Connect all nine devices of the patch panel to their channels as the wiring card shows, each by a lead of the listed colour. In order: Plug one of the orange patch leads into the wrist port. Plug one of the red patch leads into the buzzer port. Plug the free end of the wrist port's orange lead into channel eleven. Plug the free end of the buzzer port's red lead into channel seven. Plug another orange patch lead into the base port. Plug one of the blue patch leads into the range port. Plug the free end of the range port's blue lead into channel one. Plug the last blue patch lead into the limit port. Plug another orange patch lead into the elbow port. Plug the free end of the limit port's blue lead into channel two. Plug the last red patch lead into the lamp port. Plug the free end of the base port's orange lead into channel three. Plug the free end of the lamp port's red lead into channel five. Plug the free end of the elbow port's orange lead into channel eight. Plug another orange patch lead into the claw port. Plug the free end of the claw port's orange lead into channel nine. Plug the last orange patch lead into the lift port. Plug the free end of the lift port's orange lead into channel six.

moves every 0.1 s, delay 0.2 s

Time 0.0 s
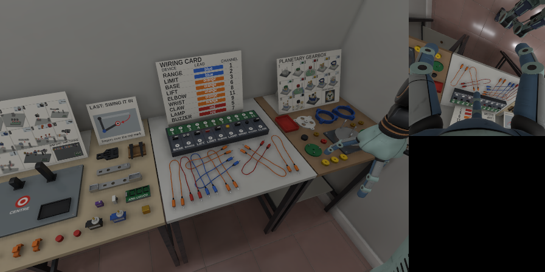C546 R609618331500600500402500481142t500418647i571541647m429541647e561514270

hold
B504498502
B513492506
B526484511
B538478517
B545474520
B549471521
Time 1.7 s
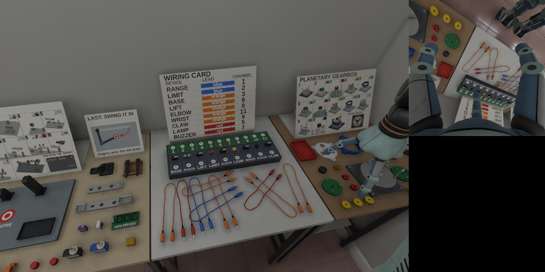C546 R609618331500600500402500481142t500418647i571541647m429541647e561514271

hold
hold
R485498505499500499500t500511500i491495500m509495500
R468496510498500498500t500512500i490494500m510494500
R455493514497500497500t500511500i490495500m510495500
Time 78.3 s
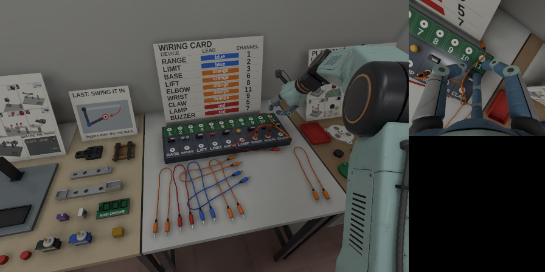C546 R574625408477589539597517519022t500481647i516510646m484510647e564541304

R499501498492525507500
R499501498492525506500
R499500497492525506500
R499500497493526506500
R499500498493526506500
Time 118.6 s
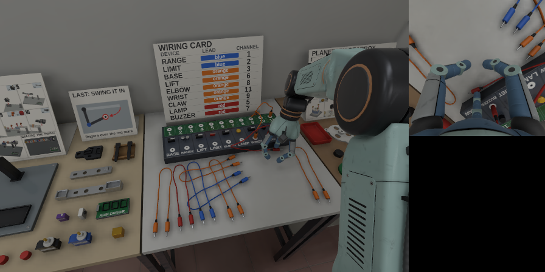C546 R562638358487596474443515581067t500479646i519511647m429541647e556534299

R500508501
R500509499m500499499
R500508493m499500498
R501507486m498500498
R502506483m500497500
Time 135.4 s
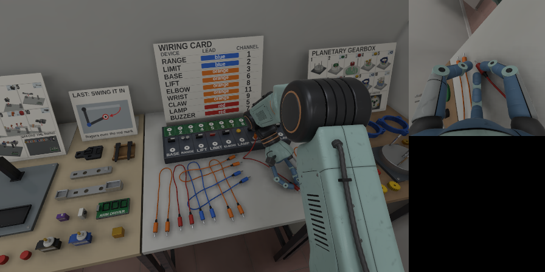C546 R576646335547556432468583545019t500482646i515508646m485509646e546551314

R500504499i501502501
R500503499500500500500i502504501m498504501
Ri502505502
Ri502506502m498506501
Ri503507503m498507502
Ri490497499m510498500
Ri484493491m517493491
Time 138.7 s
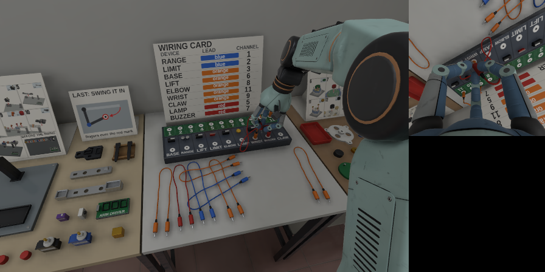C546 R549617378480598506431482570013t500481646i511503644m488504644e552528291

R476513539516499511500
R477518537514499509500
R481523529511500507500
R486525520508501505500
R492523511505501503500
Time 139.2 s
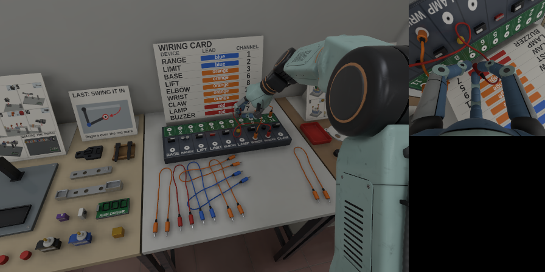C546 R535621401460585533436448556013t500481646i511503644m488504644e552534299

R497519505
R499512501
hold
hold
hold
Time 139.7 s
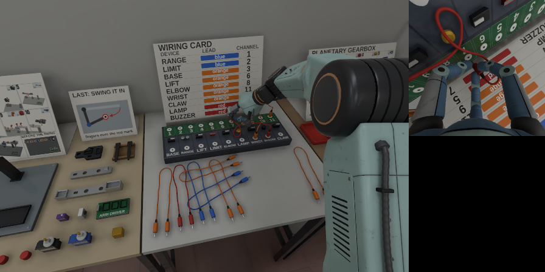C546 R531631407456581540439441553013t500481646i511503644m488504644e552540305

hold
R501505502499500502500
R502508503498499503500
R501508503498499502500
R500504502
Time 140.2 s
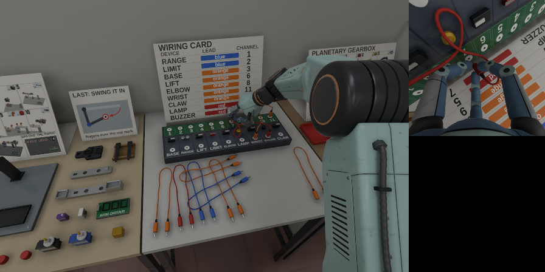C546 R532633407455580539440440553013t500481646i511503644m488504644e552540305

R499504500
R500503500
R500504500
R500504500
hold
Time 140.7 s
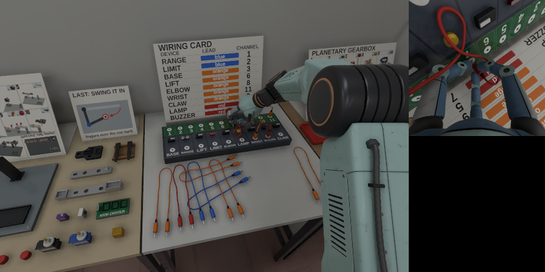C546 R532635408453580538440440553013t500481646i511503644m488504644e553543307

hold
hold
R500504500501500500500
R500506499
R500506499
R500506500
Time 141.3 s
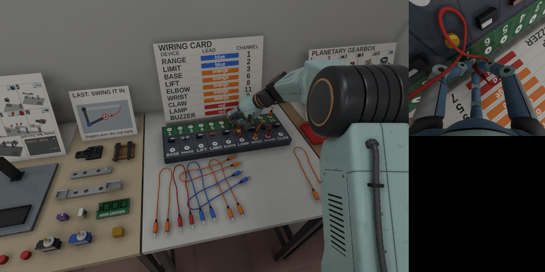C546 R532636408453580539440440553013t500481646i511504644m488505645e553543308

hold
R499505501500499499500
Rt500498501
R499505501500500500500
hold
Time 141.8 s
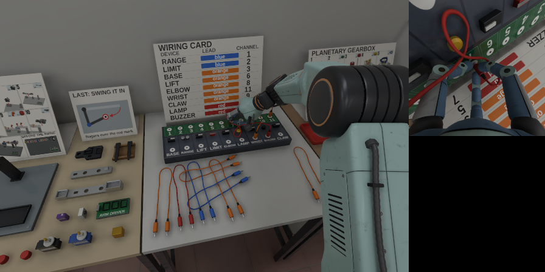C546 R532637408454580539440439552013t500482646i511505644m488506645e553543308

hold
R499503501t500497501i508506503m494505502
R499501501t500496501i509507503m493506502
R498495502501500501500i510507503m492507502
R497489502502500502500t500495502i506504502m496503502
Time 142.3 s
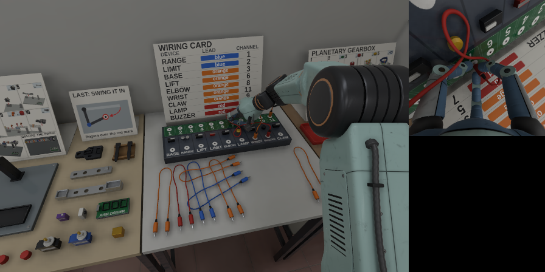C546 R532637408454579539440439552014t500483646i511506644m487506645e553543308

R498490501502500503500t500498501i501500500m499500500
R499494500502500503500t500501500i498499500m501499500
R500498500
Rm501499500
hold
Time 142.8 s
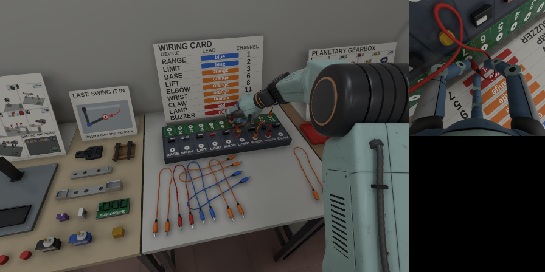C546 R531634408451577541442436550028t500478647i519511647m481511647e553542307

hold
Rt500503500i488493496m512493497
Ri483490491m517490491
Ri483490490m517490490
Ri484491489m516491489
Rt500502500i484492489m516493489
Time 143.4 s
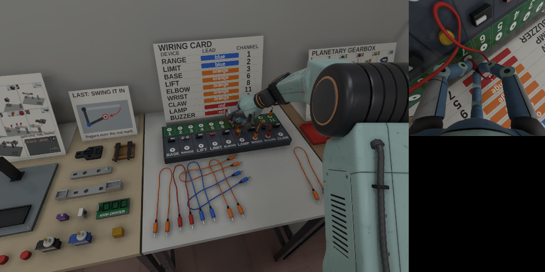C546 R531633408450576541442435550010t500482647i509504643m491504643e554542307

Rt500504499i484493488m517494488
Rt500506499i484494489
Rt500508498i484495489m517495489
Rt500509497
Rt500510495
hold
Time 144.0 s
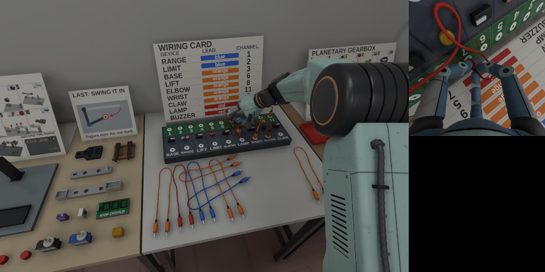C546 R531633408451577541442436550008t500482648i508503642m492503642e553542307

hold
hold
hold
R498502502
R497505503
R497508502
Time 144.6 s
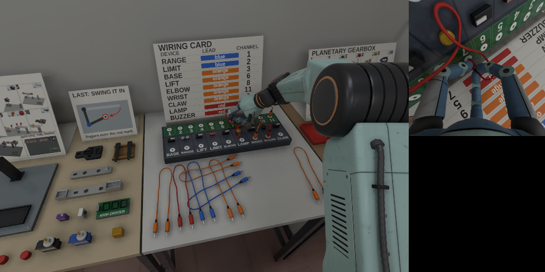C546 R531634408451577541442436550007t500482647i508503642m492503642e553542307

R497511502
R498512502
R498512502t500498502
R497511502t500496504
R497507501t500495504
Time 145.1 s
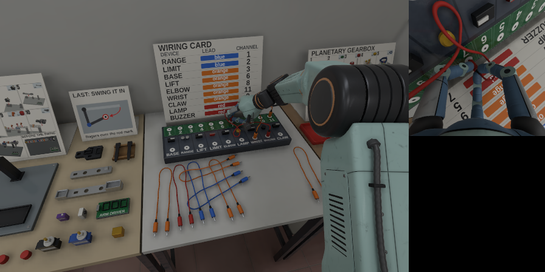C546 R531635409451576542442435550008t500485645i508506642m492506643e553543308

R498504501t500496503
R499500501t500500501
Rt500504498i484494490
hold
hold
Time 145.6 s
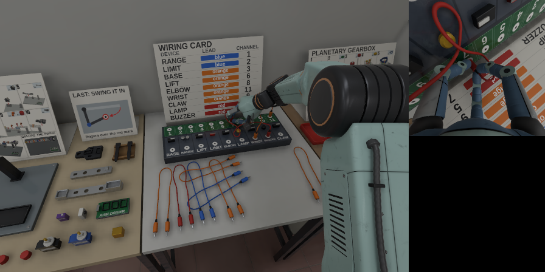C546 R530635409451577541442436550010t500479649i508503641m492504642e553543308

R500501500
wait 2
Rt500500498i512509506m488508505
Ri514511507m486509506
Rt500501497i516512507m484510506
Ri507505503m492505503
R500497500i500499500m500500499
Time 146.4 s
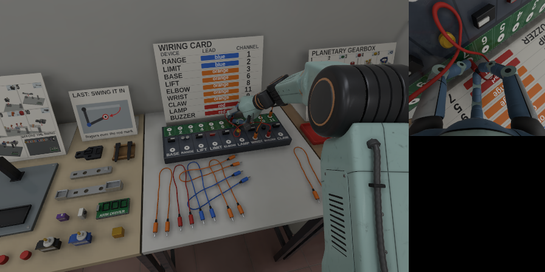C546 R531636409451577541442436550020t500479647i514508645m486508645e553543308

R502491498t500500501i497497499m504498499
R505485495
R507480491500499499500i498499499
R507477485499496495500
R504478478498492491500
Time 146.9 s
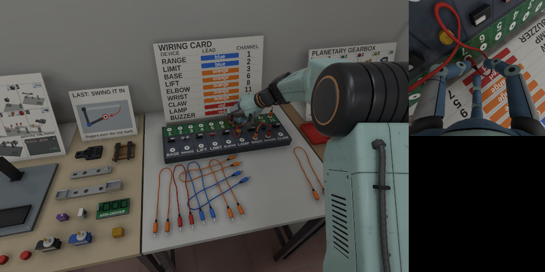C546 R531632407451576541442435550028t500479646i519511647m481511647e554541306

R499481471498488486500
R494487466497485482500
R490493464496483479500
R489497464496482478500
R490500465496482479500
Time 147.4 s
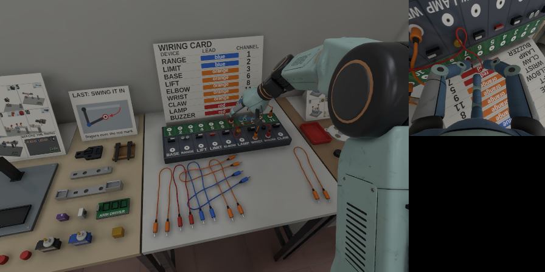C546 R532622394460586532423450540026t500479647i518511647m482511647e551530295

R490504464495481478500
R490507465495481478500
R490510467495481479500
R490512468496481479500
R491514469496481480500
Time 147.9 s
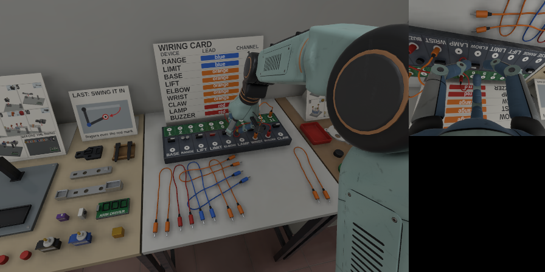C546 R527623374490598516401488511026t500479647i518511647m482511647e544524286

R491517471496481481500
R493520475496483483500
R495522481497486487500
R498522490498492493500
R500517495499497497500
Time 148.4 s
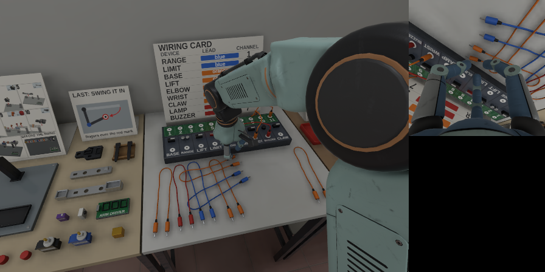C546 R523631358521597510406523475026t500479647i518511647m482511647e537523282

R500507498499499499500
hold
R500500500
hold
hold
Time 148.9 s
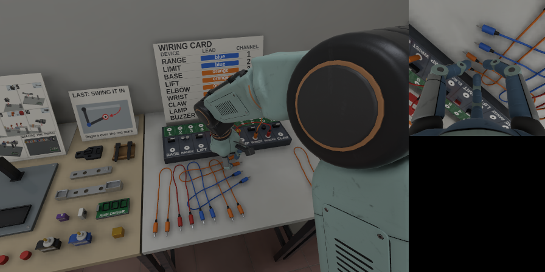C546 R523638355527596510410529467026t500479647i518511647m482511647e534525285

hold
R507506504499500502500t500502499i497498498m503498498
R515513507499500504500t500506497i492495496m508495496
R518515508498500505500t500502499i497498498m504498498
R516513507498500505500t500505498i493496497m507496497
R510513504t500508497i490494495m510494495
R503513501500500501500t500510496i488493494m512493494
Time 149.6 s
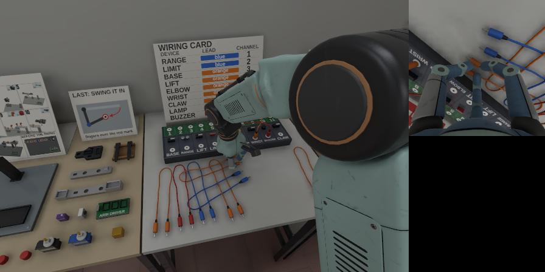C546 R528642357523597508409524467016t500483645i513508644m487508644e536526287

R500510500t500495503i506504504m494503504
R500508500i511508507m489508507
R501509500t500492504i513510508m486510508
R501510500i514512508m485512508
Ri516514510m493506503
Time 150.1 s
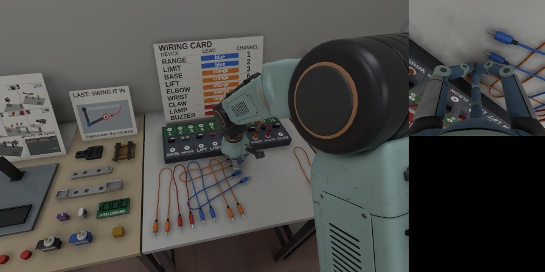C546 R530646358520598508408521467005t500484645i508502640m492502641e537528290

Ri518516512m501500500
Ri518517512m503498499
Ri503503502m502498500
Ri502503502
hold
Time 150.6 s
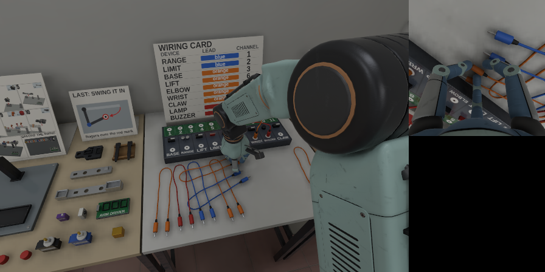C546 R530647358519598507408521467024t500481647i518510647m482511647e537528290

Rm501500500
Rm501500500
hold
hold
Ri503503502
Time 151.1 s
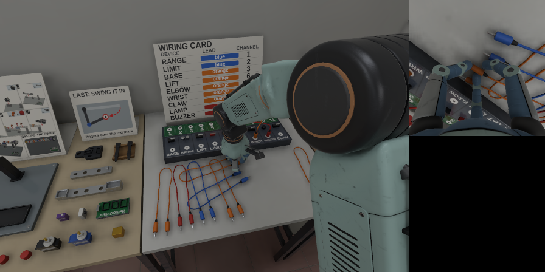C546 R530647358519598507408521467022t500481647i517510647m484509647e537528291

hold
hold
Ri502503502m500501500
hold
Ri493496500m507496500
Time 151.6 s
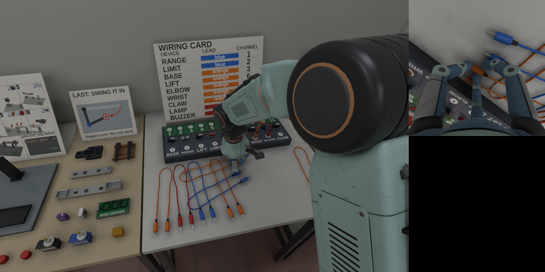C546 R530647358519598507408521467022t500481647i517510646m484509646e537528291

Ri486492495m515492493
Ri487493495
Rt500500499i493498497m508497495
Rt500501499i493500498m508498496
Ri493499498
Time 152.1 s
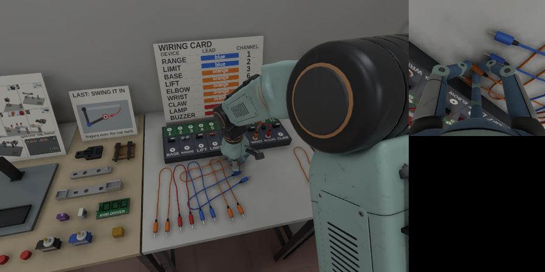C546 R530648358520598507408521467015t500480647i512505645m488505645e537528291

Rt500501500i493499499
hold
hold
hold
hold
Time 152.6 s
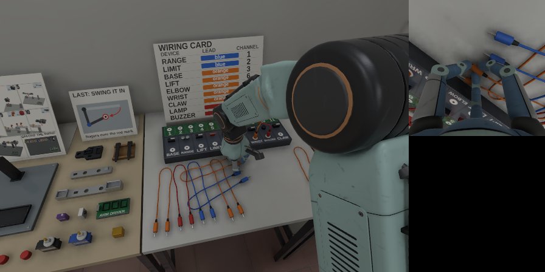C546 R530648358520598507408521467015t500480647i512505645m488504645e537528291

R505502501
R509501501
R514500499
R517500498
R517500498i491497497
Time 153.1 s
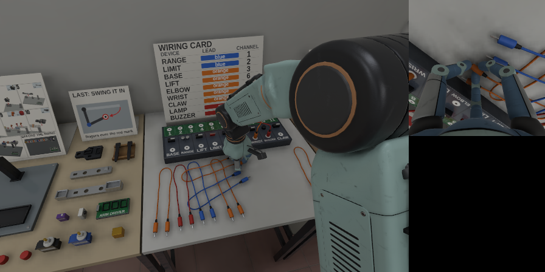C546 R533648358520598507408521467015t500480647i512505646m488504645e537528290

R515501499i490496496
R512502499i489495496
R508503499
R505503499
hold
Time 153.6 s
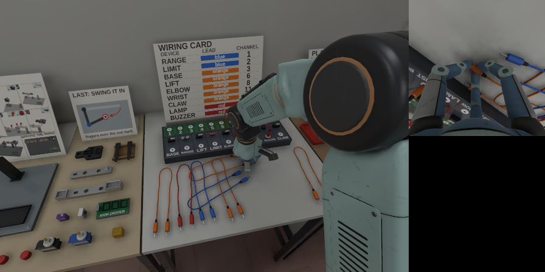C546 R540648357520598507408521467014t500480647i510504646m487504645e540527289

R501502500
hold
hold
hold
Ri493497497m508499497
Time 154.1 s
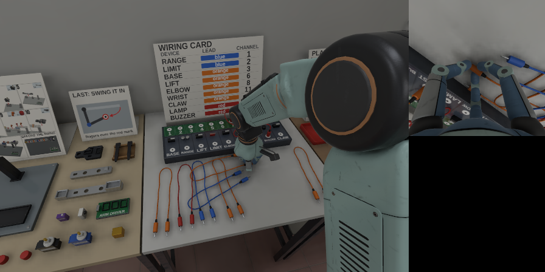C546 R541648357520598507408521467014t500480647i510504646m486503645e541527289

Rt500501500i498499499m503500499
Rt500499500i501501500m499501500
Rt500497500i503502500m498502500
hold
Rm499501500
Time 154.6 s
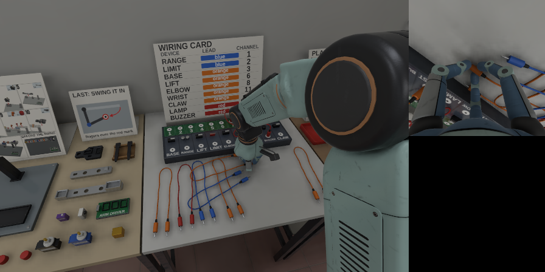C546 R541648357520598507408521467016t500479647i510504646m484504646e541527289

Ri502501501
hold
R500501500
R500496500i503502502m499502501
R499490499
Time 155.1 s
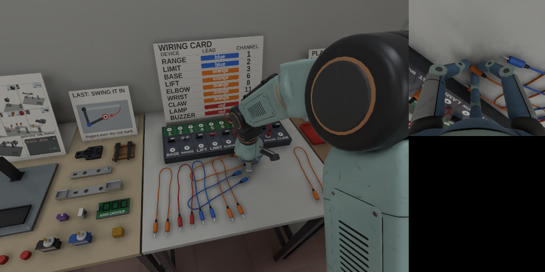C546 R541648357520598507408521467019t500477647i511504645m484504645e541527289

R494486498502497497500t500502500i504503501
R489484498505493493500t500503500i504504500m500502500
R482484496507490490500m500503501
R478485495509487487500m500503501
R476490494510485485500
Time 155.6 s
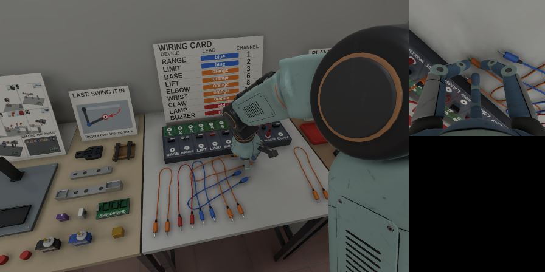C546 R538641356526596514412529462022t500479647i516508647m483507646e540524285

R475495494510485485500m499502500
R474502494510485485500
R475507494511485485500
R478507495510486487500
R482506497508489490500
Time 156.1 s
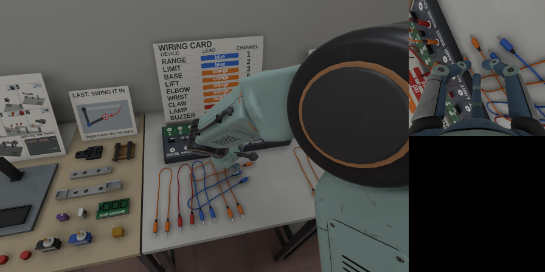C546 R525638354543581540438559448024t500480647i517509647m483510647e532522280

R490504498504494494500
R497502499
hold
hold
hold
